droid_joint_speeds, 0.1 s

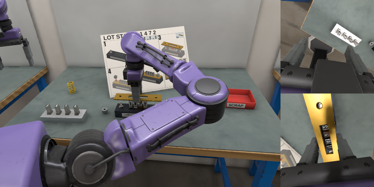R joints 154 80 38 107 -37 -122 -2, 437 -430 92, 0 0 -100, -92 39 0, 44. L joints 138 -14 33 40 29 -120 73, 557 -6 249, 0 0 -100, 0 -100 0, 94. Torso joints 632. Camera -242 -290 519, 84 -19 -52, -25 -97 -5

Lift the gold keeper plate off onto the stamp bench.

[0.17, 0.17, -0.03, 0.20, 0.10, -0.25, 0.25, 0.64, 0.02, 0.00, 0.00, 0.02, 0.00, 0.01, 0.00, 0.00, 0.000]
